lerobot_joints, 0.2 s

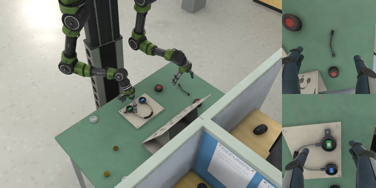R joints -44 -24 118 -24 -61 -140, 312 -49 912, 0 1 -100, -98 -18 0, 107, tips 0 -63 150, 12 60 151, -12 62 151. L joints 15 -17 121 -36 -86 -118, 353 362 963, 0 0 -100, 17 99 0, 126, tips 0 75 145, 12 -74 147, -12 -74 147. Torso joints 767. Base. Camera 1346 -614 2307, -57 36 -74, 53 85 0
{"right_j1.pos": -44.2, "right_j2.pos": -24.0, "right_j3.pos": 117.6, "right_j4.pos": -24.1, "right_j5.pos": -60.9, "right_j6.pos": -140.3, "right_grip.pos": 85, "right_thumb_x.pos": 0.0, "right_thumb_y.pos": -63.3, "right_thumb_z.pos": 149.6, "right_index_x.pos": 11.5, "right_index_y.pos": 60.4, "right_index_z.pos": 150.9, "right_middle_x.pos": -11.5, "right_middle_y.pos": 61.9, "right_middle_z.pos": 150.6, "left_j1.pos": 15.4, "left_j2.pos": -16.6, "left_j3.pos": 120.8, "left_j4.pos": -35.7, "left_j5.pos": -85.7, "left_j6.pos": -118.3, "left_grip.pos": 100, "left_thumb_x.pos": 0.0, "left_thumb_y.pos": 75.2, "left_thumb_z.pos": 145.4, "left_index_x.pos": 11.5, "left_index_y.pos": -74.1, "left_index_z.pos": 146.5, "left_middle_x.pos": -11.5, "left_middle_y.pos": -74.1, "left_middle_z.pos": 146.5, "t1.pos": 767.3, "forward.pos": 0.0, "left.pos": 0.0, "turn_left.pos": 0.0}

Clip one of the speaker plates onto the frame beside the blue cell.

{"right_j1.pos": -44.2, "right_j2.pos": -24.0, "right_j3.pos": 117.6, "right_j4.pos": -24.1, "right_j5.pos": -60.9, "right_j6.pos": -140.3, "right_grip.pos": 100, "right_thumb_x.pos": 0.0, "right_thumb_y.pos": -75.0, "right_thumb_z.pos": 145.7, "right_index_x.pos": 11.5, "right_index_y.pos": 73.8, "right_index_z.pos": 146.8, "right_middle_x.pos": -11.5, "right_middle_y.pos": 74.5, "right_middle_z.pos": 146.6, "left_j1.pos": 15.4, "left_j2.pos": -16.6, "left_j3.pos": 120.8, "left_j4.pos": -35.7, "left_j5.pos": -85.7, "left_j6.pos": -118.3, "left_grip.pos": 100, "left_thumb_x.pos": 0.0, "left_thumb_y.pos": 75.2, "left_thumb_z.pos": 145.4, "left_index_x.pos": 11.5, "left_index_y.pos": -74.1, "left_index_z.pos": 146.5, "left_middle_x.pos": -11.5, "left_middle_y.pos": -74.1, "left_middle_z.pos": 146.5, "t1.pos": 767.2, "forward.pos": 0.0, "left.pos": 0.0, "turn_left.pos": 0.0}
